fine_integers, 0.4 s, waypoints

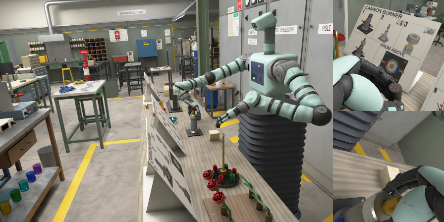R 488 2 125, 0 1 -100, -69 73 1, 42, tips 13 9 105, 20 64 105, 5 64 106. L 411 330 199, 69 -42 -58, -52 -85 0, 12, tips 12 -26 104, 19 -50 105, 4 -50 105. Base. Camera 716 1447 629, -3 -95 -30, -100 6 -8
48796,235,12515,-11635,29167,137,4243,1326,889,10467,1980,6391,10544,530,6393,10585,41101,33029,19943,24966,-7033,12812,1158,1189,-2552,10443,1928,-4967,10469,448,-4974,10506,0,0,0

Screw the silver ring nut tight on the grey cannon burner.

48769,169,12486,-8882,30123,103,2446,1414,3354,10016,1888,5421,10347,526,5388,10269,41065,32974,20003,24968,-7047,12813,0,1231,-4038,9966,1836,-4321,10233,439,-4162,10138,-1,4,3
